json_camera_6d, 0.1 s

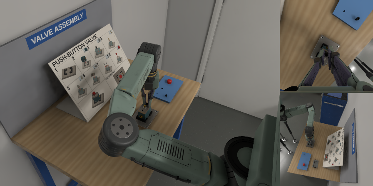R 31 33 989, -3 75 67, 100 1 2, 9. Base. Camera 1628, 3 -74 -67
{"arm": {"position": [0.031, 0.033, 0.989], "rotation": [-0.009, -0.666, 0.746, 1.000, 0.015, 0.025], "gripper": 0.009}, "base": [0.000, 0.000, 0.000]}

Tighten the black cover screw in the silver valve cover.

{"arm": {"position": [0.034, 0.033, 0.989], "rotation": [0.478, -0.576, 0.663, 0.878, 0.337, -0.339], "gripper": 0.000}, "base": [0.000, 0.000, 0.000]}
